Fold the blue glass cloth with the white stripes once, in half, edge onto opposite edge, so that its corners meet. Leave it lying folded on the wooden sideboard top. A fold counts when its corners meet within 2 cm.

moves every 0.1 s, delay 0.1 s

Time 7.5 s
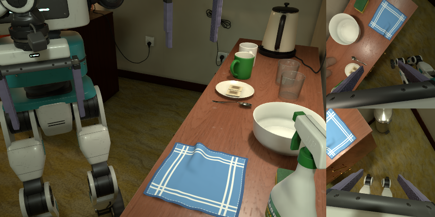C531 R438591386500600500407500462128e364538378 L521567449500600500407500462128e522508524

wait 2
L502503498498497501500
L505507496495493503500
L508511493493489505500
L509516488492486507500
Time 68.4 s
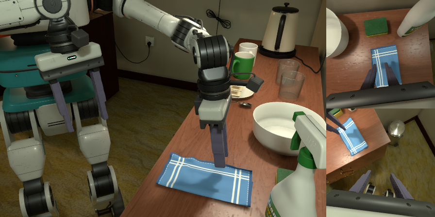C531 R462597391518597487418508443050e377540383 L539616383521597493468500405030e520564462

R544512509491488490500 L525497507496500490500
R543512509491488489500 L523499506496500490500
R541511508492488489500 L521501505496500489500
R539511508492488489500 L518503504497500489500
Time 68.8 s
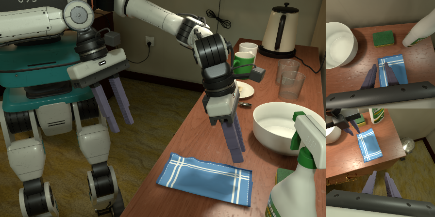C531 R481602395536591480432511428031e385544387 L550616386537592487468500405030e524565469

R537512508491488489500 L515505504497500490500
R535512507491488490500 L511507502497500493500
R532511507491488490500 L507509502498500496500
R530511505491488489500 L503506501
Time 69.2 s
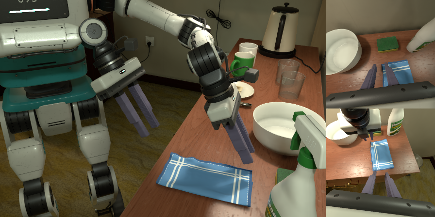C531 R495607398551583476446509417031e389547390 L554618387546587484468500405030e525566473

R527512504492488489500 L500502500500500499500
R525512504492488490500
R522512503491488490500
R517511502492490491500 L500500500
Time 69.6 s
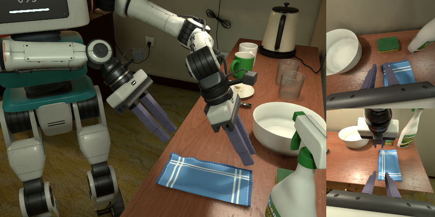C531 R507612400567571477463505407031e391553392 L555619387548586484468500405030e525567473

R513511501494491492500
R512512500496494495500
R510512499498498497500
R506508500
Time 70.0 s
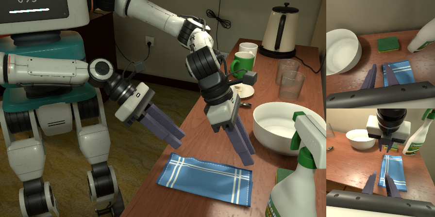C531 R513617401576562480474500403031e391558394 L555619387547586484468500405030e525567473

hold
hold
R500508499499500501500 L501507501499500501500
R500515499498499501500 L501515502498500501500
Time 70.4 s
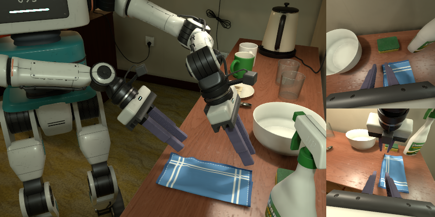C531 R514619400576562479474500403031e392560395 L555619387547586483468500405030e525567473

R500517499498500501500 L501518502498500501500
R499516499498500500500 L500516501498500500500
R499514500499500500500 L500513501
R500510500 L500510500
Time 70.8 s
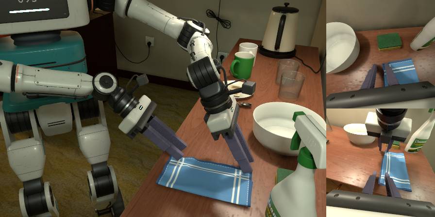C531 R514626400576562478475497403031e393563397 L555627388547586481468497405030e524570476

R500505500 L500506500
hold
hold
R500504498500500501494 L499504499501500501494
R499504496 L499504497
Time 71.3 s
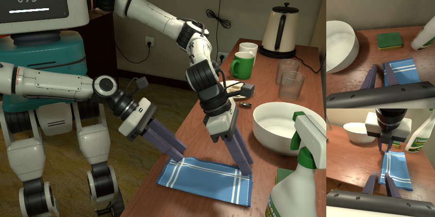C531 R514627400576561478475497403031e393565398 L555628388547586481468496405030e524571476

R499504494 L498504495500500501500
R498504492 L498504495500500501494
R498503491500501501494 L498504494
R498504491 L498504495501500500494
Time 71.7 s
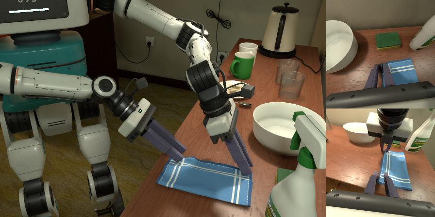C531 R514627399576561478475497403026e392565397 L555628386547586481468496405018e523571474

R498504494500500501494
L499504498500500500497
R499504497500501501495
L500504499501500501497
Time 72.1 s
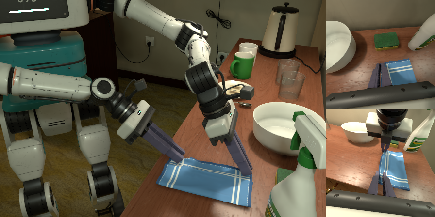C531 R513627397576561478475496403013e392564396 L554628385547586481468496405007e523571473

R500504499501500501497
L500504500
hold
R499502499 L500503500500500500497
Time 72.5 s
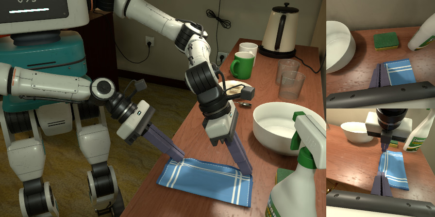C531 R513627397576561478475496403002e392564396 L554628385547586481468496405002e523571472

R499495498500500501497e498499498 L500495499e502494500
R499486497e498495496 L499486497
R499478495e497487493 L498477494500500500504
R497474492500500500504e497483491 L496474491
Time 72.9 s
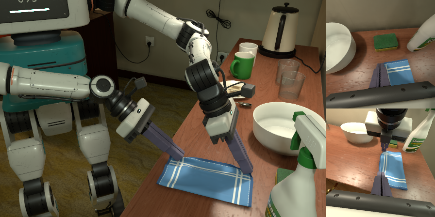C531 R513624396575562478475496403002e391563395 L554625384547586481468496405002e523569472

R496473487e492481489 L495472486
R494473482e490479488 L494472481
R492476478 L492473476
R491479475 L490477472
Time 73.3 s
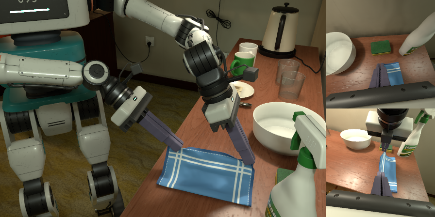C531 R511612390575562478475496403002e388555391 L552613378546587481468496405002e522565465

R490484471 L489482469
R489489469 L488488467
R489496468 L488495466
R489502469 L489502467
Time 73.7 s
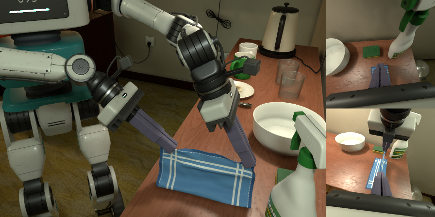C531 R506605376575562478475496403002e381548385 L546604363546587481468497405002e511558447

R491508473 L491508472
R493512478 L492511478
R495512484 L495512484
R496510489 L496511489
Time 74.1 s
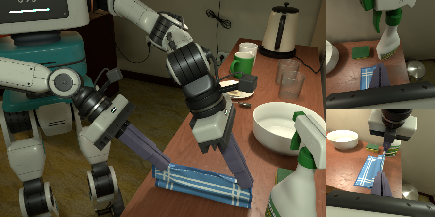C531 R503608366575562478475496403002e379549384 L543607352547587481468497405002e503556439

R498507494500501500500 L498506494
hold
hold
hold
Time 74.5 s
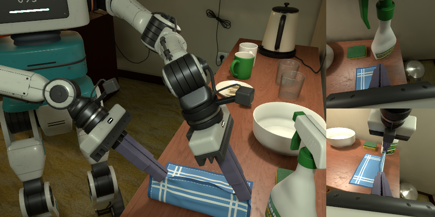C531 R502611363575562478474497403002e378550384 L542610349547586481468496405002e499556436

L500501500
hold
hold
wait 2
Re498506500
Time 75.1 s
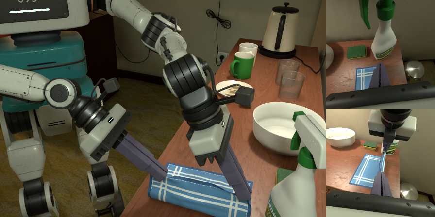C531 R502611363575562477474496403002e378550384 L542610349547586481468496405002e499556436

Re496514501
Re496514501
R501501503498500500500 L502502504498500501500
R503503509496500501500 L504504510494500503500
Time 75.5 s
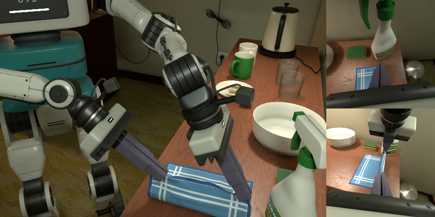C531 R502611363575562477474496403002e377555384 L542610349547586480468496405002e499556436

R506505515493500502500 L507507516490500504500
R507507519492500503500 L508508519488500505500e535521545
R507509520491500504500 L508510521486501505500e534520550
R508511521491500504500 L509512522484501506500e529521554
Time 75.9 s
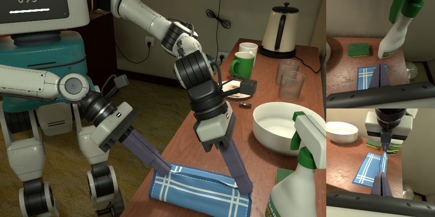C531 R504614371573562470475483405002e382557387 L545614358541584464469476408002e516567456

R509512521491500503500 L510514523484500506500e523518555
R508512521491500503500 L510514523485500506500
R507513521492500503500 L508514522486500506500
R507513520492500503500 L508513521487500505500
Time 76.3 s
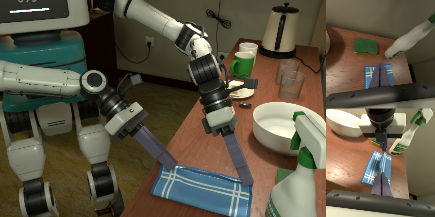C531 R508619379570561463476471407002e388559392 L549619367535577447471455415002e523572475

R506511518493500502500 L507511519488500504500
R506509515495500501500 L506509516490500503500
R504508512496500501500e508512511 L505508513493500502500
R503506510497500501500e506515510 L504507510495500502500
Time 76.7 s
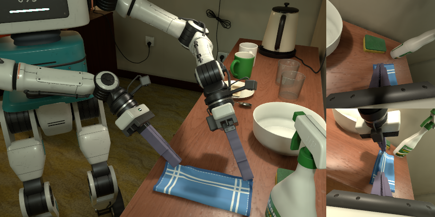C531 R510623387569559457477461411002e394563397 L552624375531569435474440424002e526574492

R502503506 L503504507
R501501503
hold
hold
R501501502502500500500
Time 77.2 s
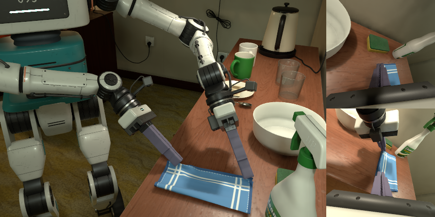C531 R511625389568558456477460411002e395566400 L552625377530567433475437426002e527574497

R501501504504500499500 L501500501
R501500504504500498500
R500500502504500499500 L500500501
R500500501
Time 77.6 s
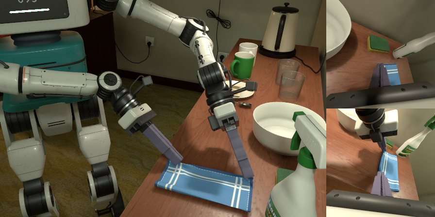C531 R511625390569559458477464410002e394567400 L553625377530568433475437426002e527573498

hold
hold
R500500500500500500520 L500500500500500500516
L500499500
R500499500 L500498500
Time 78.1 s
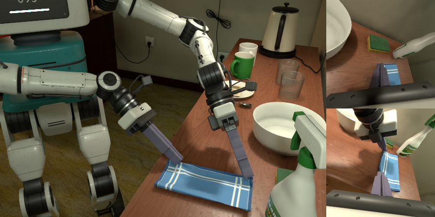C531 R511625391569560460477466409002e394567400 L553625378530568433475438426002e527573498

R499498500 L500497501
R497494502501500499500 L499494503
R495489503503500499500 L497490506502500499500
R494484503505500498500 L496485508505500498500
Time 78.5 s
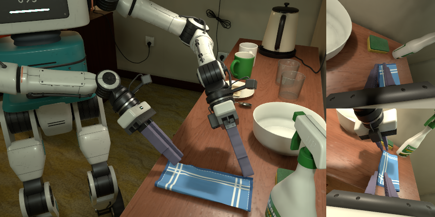C531 R511624391569560460477467409022e393566399 L552624378530567433475437426018e527573498

R493479504508500497500 L497481509508500498500
R494478504509500497500 L497480508509500498500
R496480503508500497500 L498481505507500498500
R498488502505500498500 L499489503504500498500
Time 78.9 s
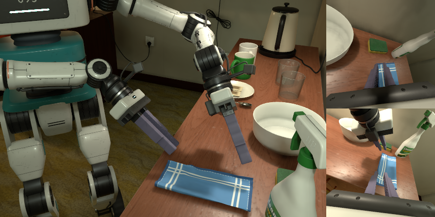C531 R508614393572561468475479405022e388562392 L551615382533574441473447419018e529568497

L499496501
hold
hold
R489491501503500503540 L495490507505501501540
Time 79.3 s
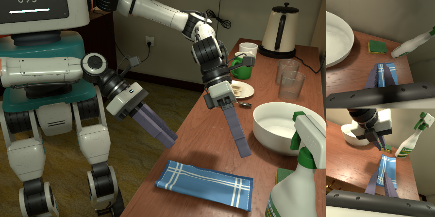C531 R507612393573561469475482405022e387562392 L550613383534575443472450418018e529568496

R476482501506501506540e486486487 L489479515510502501540
R465478501508501507540 L483472522512502501540
R458478503508501508540 L478471528513502502540
R453479503508501508534 L475470532513502502540e505482498
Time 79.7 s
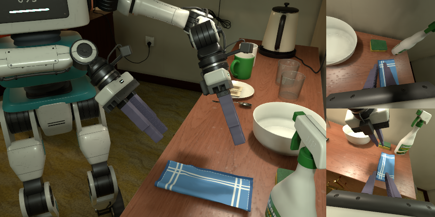C531 R498606394568568474475488404043e381557387 L546605388531581451471459414032e530564495

R451481504508501508500 L474471534513502501523
R452484504507500507500 L475475534512501501500
R456487503506500506500 L476479531510501501500
R463491502505501505500 L480483526508501501500
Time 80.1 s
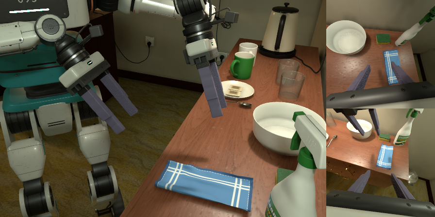C531 R477597395560578481475496403077e368549380 L535592403529589466469475408077e532557495

R471493502504501504500 L485487520506501501500
R484497501 L492493511
R495499500 L497499504502500501500
hold
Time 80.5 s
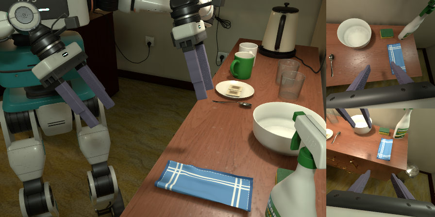C531 R465594396556581485474500403077e358547377 L528586411528592473468482407077e532555494

hold
L500500500
hold
hold
